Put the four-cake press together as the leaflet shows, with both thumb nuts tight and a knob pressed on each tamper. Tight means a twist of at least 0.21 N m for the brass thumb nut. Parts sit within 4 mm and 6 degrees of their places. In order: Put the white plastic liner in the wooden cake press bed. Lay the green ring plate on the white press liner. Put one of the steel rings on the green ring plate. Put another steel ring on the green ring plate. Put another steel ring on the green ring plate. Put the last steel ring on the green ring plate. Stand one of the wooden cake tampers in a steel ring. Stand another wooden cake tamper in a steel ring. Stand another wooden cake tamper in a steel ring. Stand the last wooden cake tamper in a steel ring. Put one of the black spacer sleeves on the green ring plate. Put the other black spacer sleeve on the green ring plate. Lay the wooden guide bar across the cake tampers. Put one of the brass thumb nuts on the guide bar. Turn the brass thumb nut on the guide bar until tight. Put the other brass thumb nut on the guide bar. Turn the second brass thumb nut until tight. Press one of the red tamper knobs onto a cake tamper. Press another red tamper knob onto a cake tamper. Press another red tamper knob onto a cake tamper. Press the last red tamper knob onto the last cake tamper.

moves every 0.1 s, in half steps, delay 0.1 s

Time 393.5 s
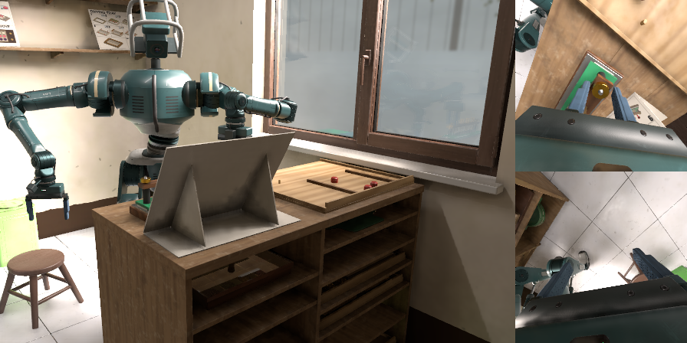C515 R313644618500600500401500485110e268545658 L482589615499600500591501459040e528548674

L500500500501452499500
L500500500501422499500e500496497
L501500499500400500500
L501498499500390500500
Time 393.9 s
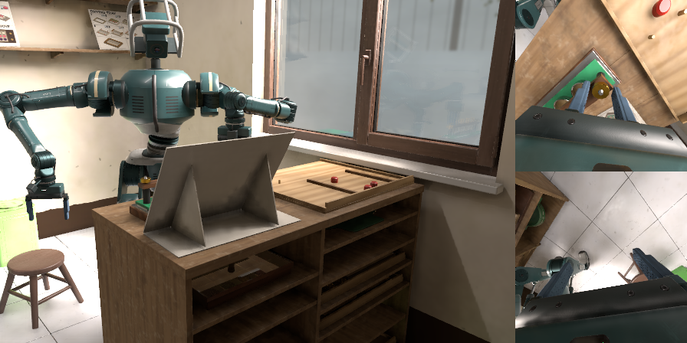C515 R313644618500600500401500485110e268545658 L482589615500600500600500502040e528547673

L500500500500388500500
L500500500500388500500
L500500500500388500500
L500500500500388500500
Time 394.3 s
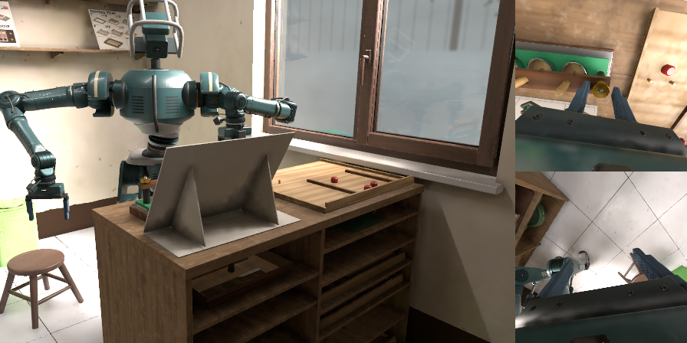C515 R313644618500600500401500485110e268545658 L482589615500600500566500575040e528548673

L500502500500388500500
L500500500500388500500
L500500500500388500500
L500500500500386500500e501496501
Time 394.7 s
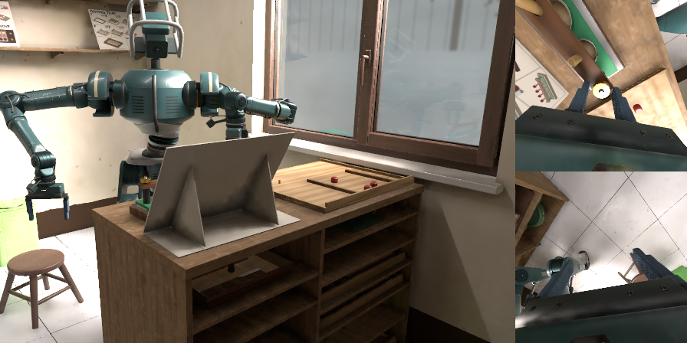C515 R313644618500600500401500485110e268545658 L483589615500600500499500600040e528549673

L500500500500386500500
L500500500500388500500
L499500501500388500500
L499498501500388500500
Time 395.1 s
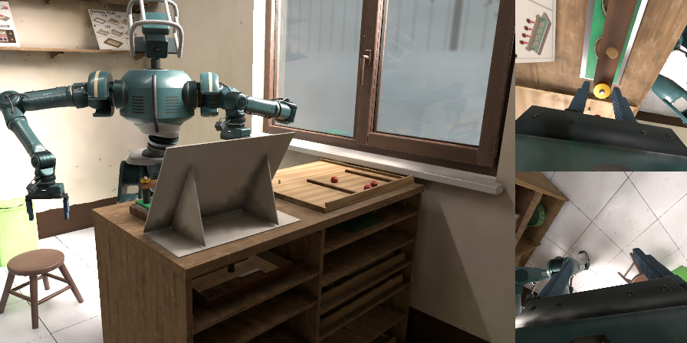C515 R313644618500600500401500485110e268545658 L483589615500600500425500566040e528549673

L500498500500388500500
L500500500500388500500
L499500499500392500500
L499500499500410500500
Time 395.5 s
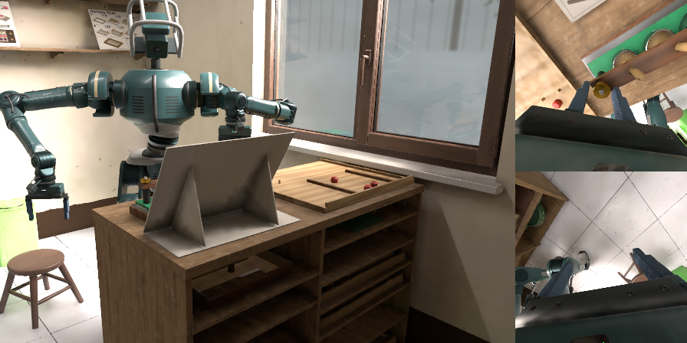C515 R313644618500600500401500485110e268545658 L483589615500600500402500479040e527550673

L499502499500434500500
L500502500500466500500
hold
hold
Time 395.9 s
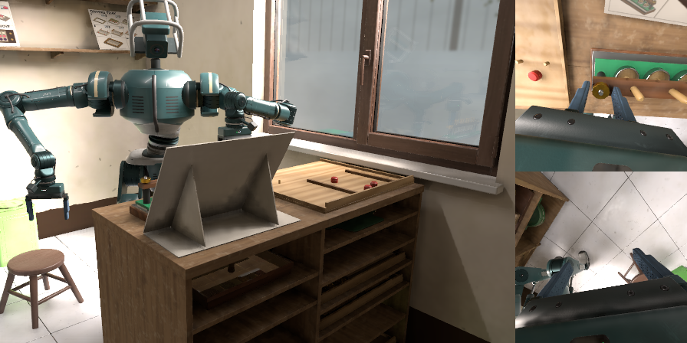C515 R313644618500600500401500485110e268545658 L482589615500600500418500442040e527550673

L500500500500500500500
hold
L500500500500500500497
hold
L500500500500500500497
L500500500500500500497
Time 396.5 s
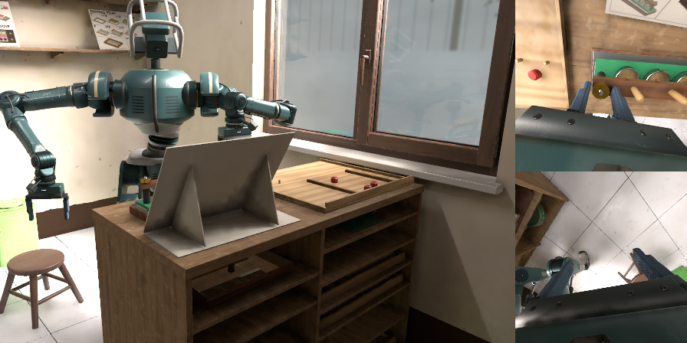C515 R313644618500600500401500485110e268545658 L482589615500600500419500442037e527550673

L500500500500500500497
L500500500500500500497
L500500500500500500497
L500500500500500500497
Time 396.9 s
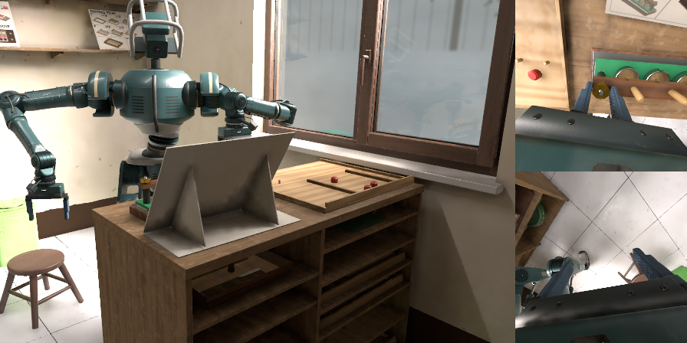C515 R313644618500600500401500485110e268545658 L482589615500600500419500442030e527550673

L500500500500500500497
hold
L500500500500500500497
hold
L500500500500500500497
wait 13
L500500500500508500500
L500500500500520500500
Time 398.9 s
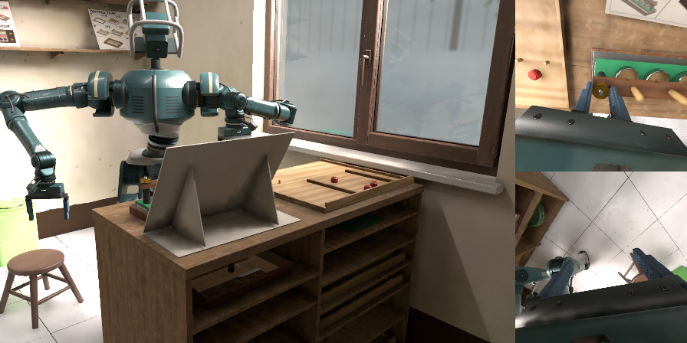C515 R313644618500600500401500485110e268545658 L482589615500600500417500444029e527550673

L500500500500528500500
L500500500500530500500
L500500500500530500500
L500500500500532500500
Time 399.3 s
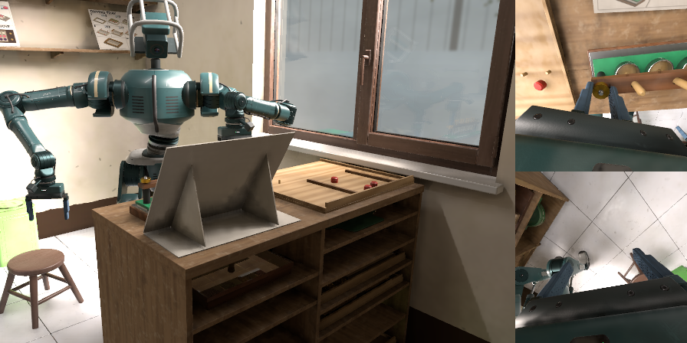C515 R313644618500600500401500485110e268545658 L482589615500600500408500460029e527550673

L500500500500532500500
L500500500500530500500
L500500500500530500500
L500500500500530500500
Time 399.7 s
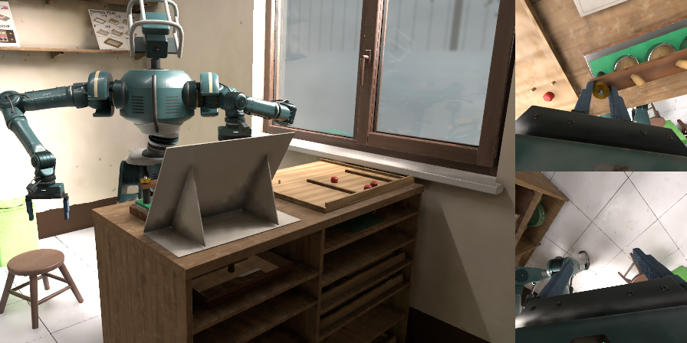C515 R313644618500600500401500485110e268545658 L482589615500600500402500482029e527550673

L500500500500532500500
L500500500500532500500
L500500500500530500500
L501500499500530500500
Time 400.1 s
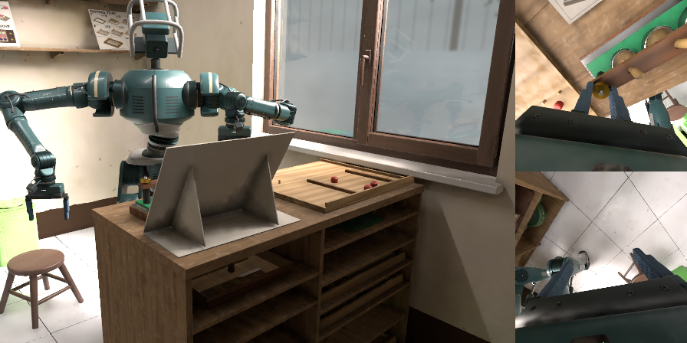C515 R313644618500600500401500485110e268545658 L482589615500600500400500506029e527550673

L501500499500530500500
L500500500500530500500
L500500500500532500500
L500500500499532499500
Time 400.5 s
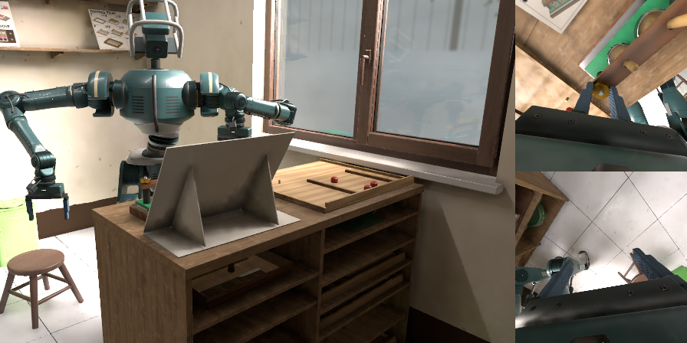C515 R313644618500600500401500485110e268545658 L482589615500600500405500531029e527550673

L500500500499524499500
hold
hold
hold
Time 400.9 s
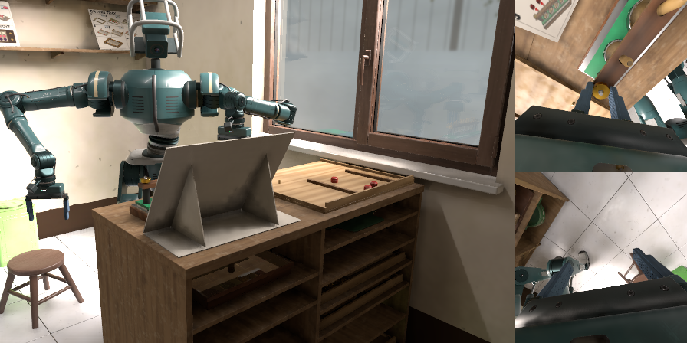C515 R313644618500600500401500485110e268545658 L482589615500600499409500541029e527550673

L500500500500516500500
L500500500500546500500
L500500500500568500500
L500500500500576500500
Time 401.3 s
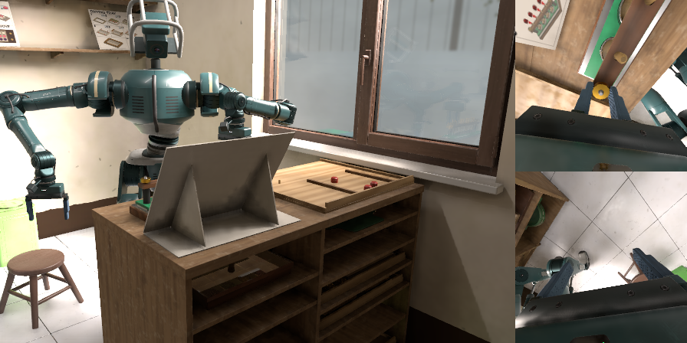C515 R313644618500600500401500485110e268545658 L482589615500600499425500566029e527550673

L500500500500576500500
L500500500500576500500
L500500500500576500500
L500500500500576500500
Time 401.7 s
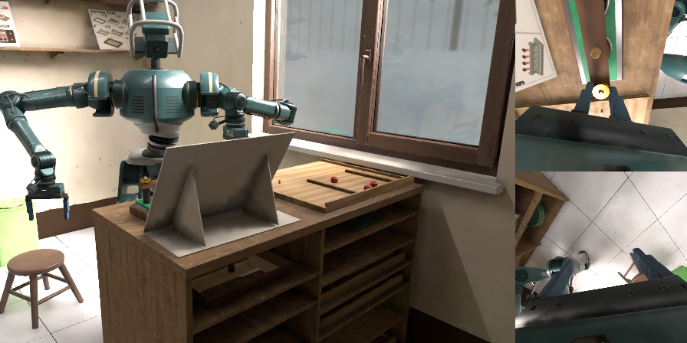C515 R313644618500600500401500485110e268545658 L482589615500600500472500596029e527550673

L500500500500576500500
L500500500500576500500
L500500500500574500500
L500500500500574500500
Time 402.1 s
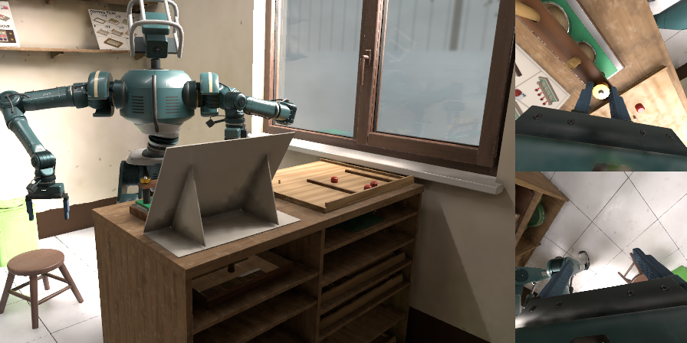C515 R313644618500600500401500485110e268545658 L482589615500600500521500598029e527550673

L500500500500576500500
L500500500500576500500
L500500500500576500500
L500500500500576500500
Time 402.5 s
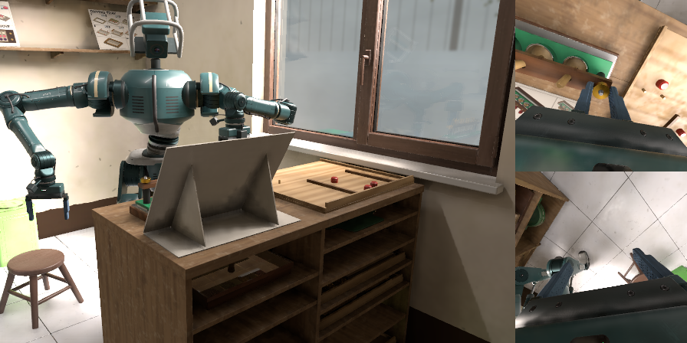C515 R313644618500600500401500485110e268545658 L482589615499600500570500571029e527549673

L500500500500576500500
L500500500500576500500
L500500500500576500500
L501500499500576500500
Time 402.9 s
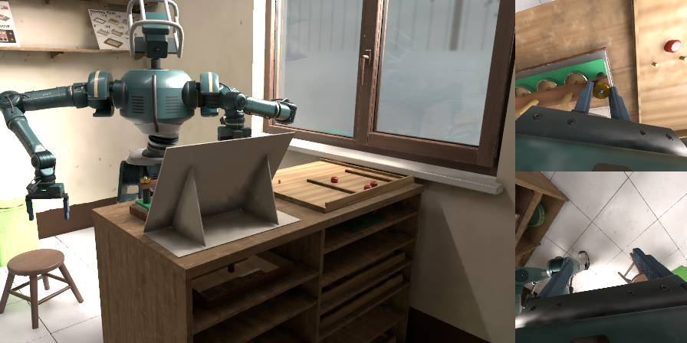C515 R313644618500600500401500485110e268545658 L482589615500600500597500522029e527549673

L501500499500576500500
L500500500499558501500
L500500500499528501500
hold
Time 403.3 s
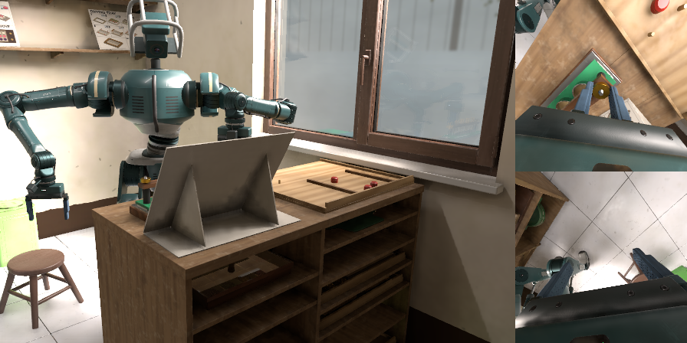C515 R313644618500600500401500485110e268545658 L482589615499600500597501475029e528549673

hold
L500500500500500500516
hold
hold
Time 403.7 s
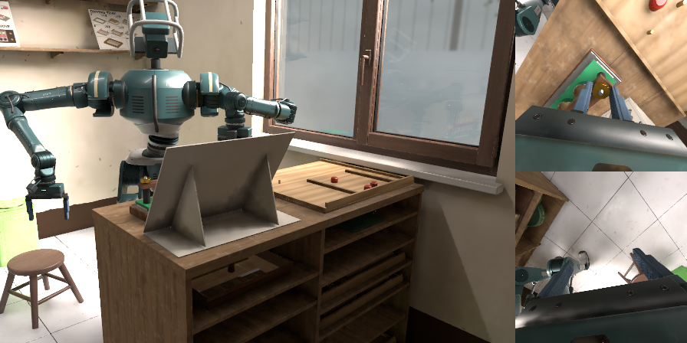C515 R313644618500600500401500485110e268545658 L482589615499600500597501475041e528549673

hold
hold
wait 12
L500500500500486500500
L500500500500462500500
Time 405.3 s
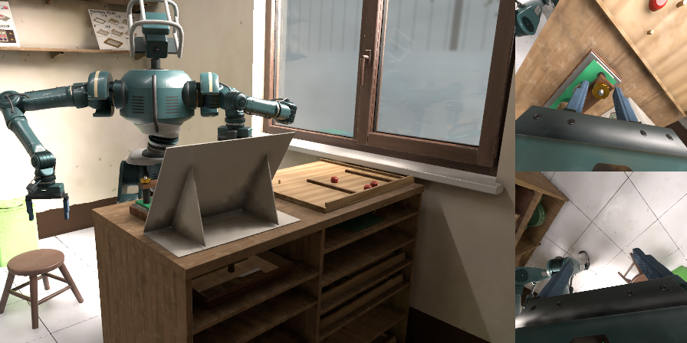C515 R313644618500600500401500485110e268545658 L482589615499600500597501476045e528549673

L500500500500444500500
L500500500500438500500
L499500499500438500500
L499500499500438500500
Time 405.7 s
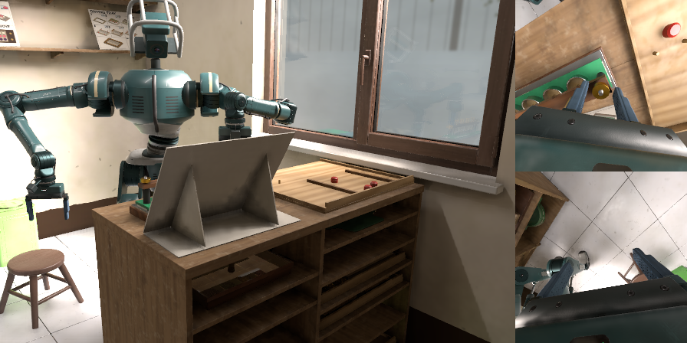C515 R313644618500600500401500485110e268545658 L482589615499600500598501522045e527549673

L500500500500438500500
L500500500500438500500
L501500499500438500500
L501500499500438500500
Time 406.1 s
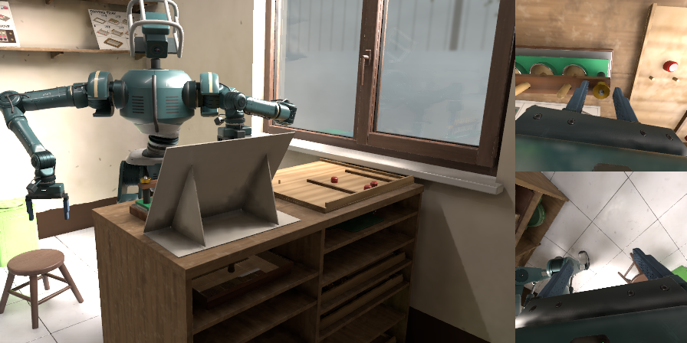C515 R313644618500600500401500485110e268545658 L482589615499600499577501564045e527550673

L500500500500438500500
L499500501500438500500
L499500501500438500500
L500500500500438500500
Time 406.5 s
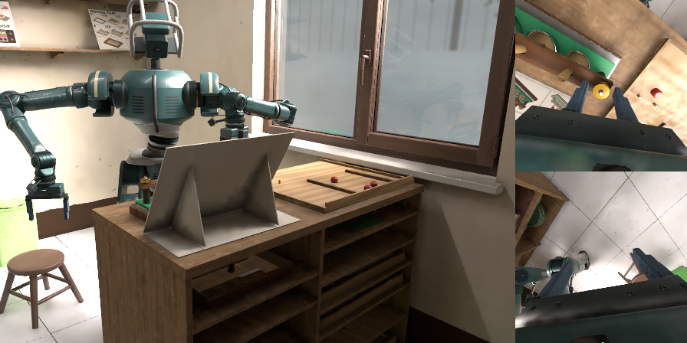C515 R313644618500600500401500485110e268545658 L482589615500600499546501589045e527550673

L500500500500438500500
L500500500500438500500
L500500500500438500500
L500500500500438500500
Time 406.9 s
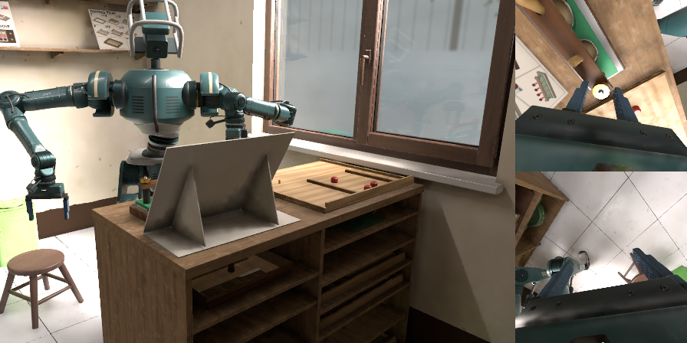C515 R313644618500600500401500485110e268545658 L482589615500600499501501600045e527551673

L500500500500438500500
L500500500500438500500
L500500500500438500500
L500500500500438500500
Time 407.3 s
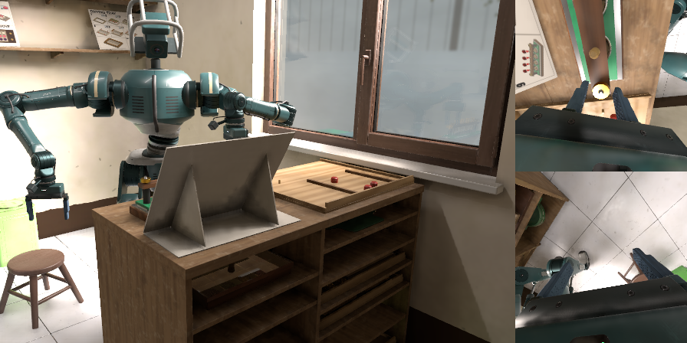C515 R313644618500600500401500485110e268545658 L482589615500600500456501590045e527551673

L500500500500438500500
L501500499500438500500
L500500500500440500500
L500500500500440500500
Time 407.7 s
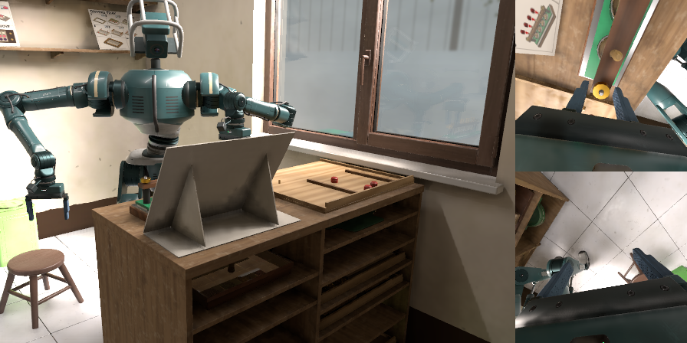C515 R313644618500600500401500485110e268545658 L483589615500600500420500560045e527552673

L500500500500438500500
L500500500500452500500
L500500500500476500500
hold
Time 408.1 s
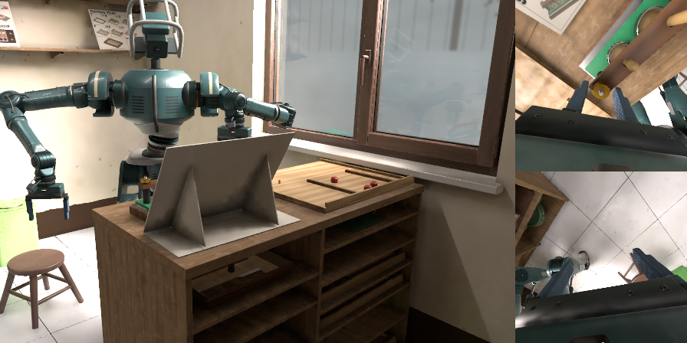C515 R313644618500600500401500485110e268545658 L483589615500600500403500526045e526553673

L499500501
hold
hold
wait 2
L500500500500500500497
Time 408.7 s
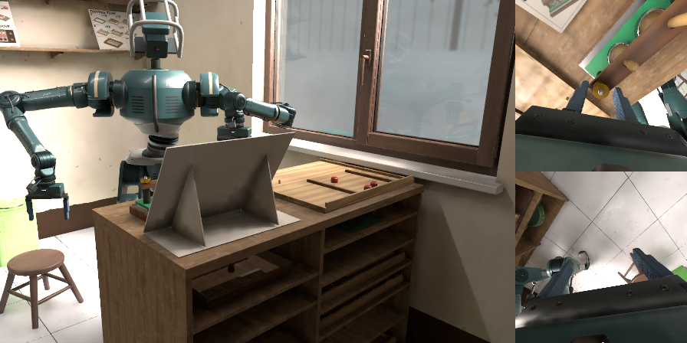C515 R313644618500600500401500485110e268545658 L482589615500600500403500525045e526553673

hold
L500500500500500500497
hold
L500500500500500500497
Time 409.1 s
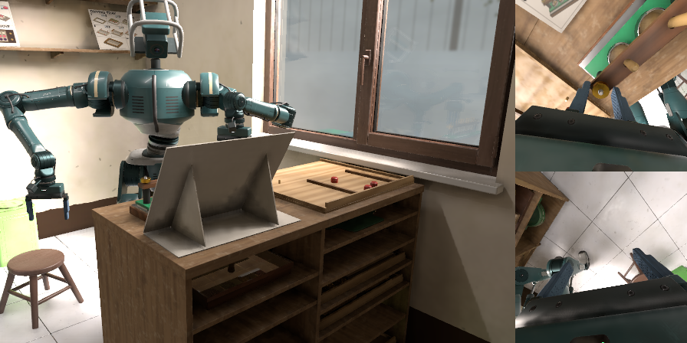C515 R313644618500600500401500485110e268545658 L482589615500600500403500525039e526553673

hold
L500500500500500500497
hold
L500500500500500500497
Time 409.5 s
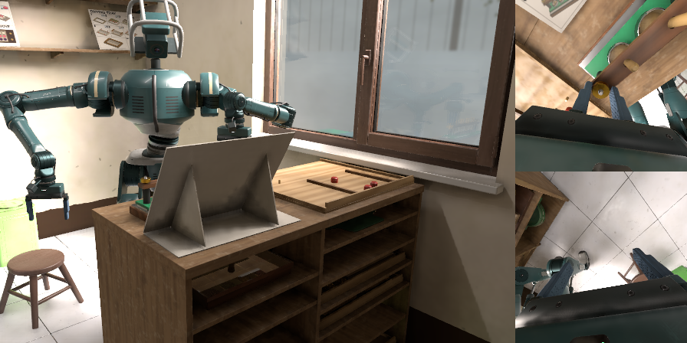C515 R313644618500600500401500485110e268545658 L482589615500600500403500525033e526553673

hold
L500500500500500500497
hold
L500500500500500500497
hold
L500500500500500500497
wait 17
L500500500500518500500
L500500500500550500500
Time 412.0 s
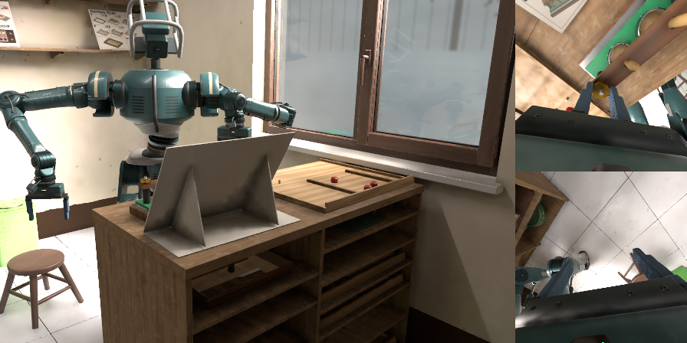C515 R313644618500600500401500485110e268545658 L482589615501600500404501526029e526553673

L500500500500572500500
L500500500500580500500
L500500500500580500500
L500500500500580500500
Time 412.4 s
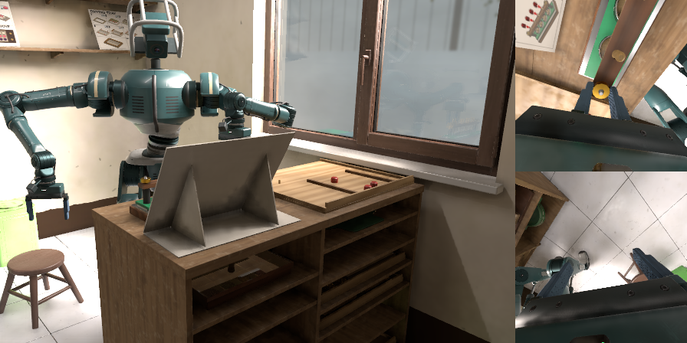C515 R313644618500600500401500485110e268545658 L483589615501600500430501571029e527552673

L500500500500580500500
L500500500500580500500
L500500500500580500500
L500500500500580500500
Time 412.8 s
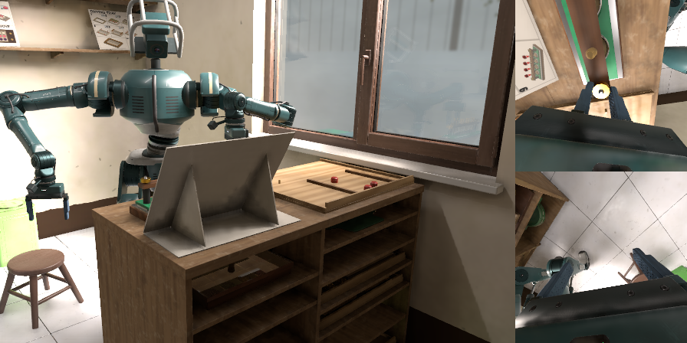C515 R313644618500600500401500485110e268545658 L482589615500600500482501598029e527552673

L500500500500580500500
L500500500500580500500
L500500500500580500500
L500500500500580500500
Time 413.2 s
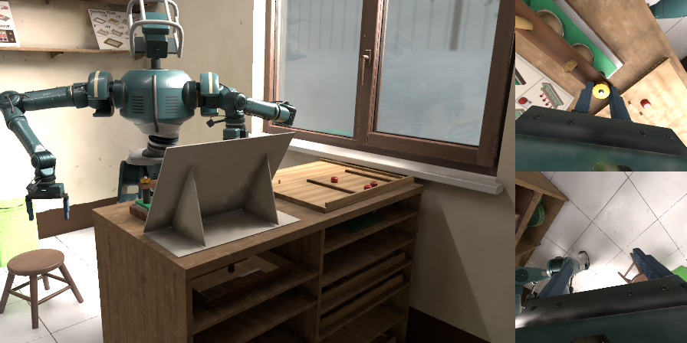C515 R313644618500600500401500485110e268545658 L482589615500600499540501591029e527551673

L500500500500582500500
L500500500500582500500
L500500500500580500497
L499500501500580500497
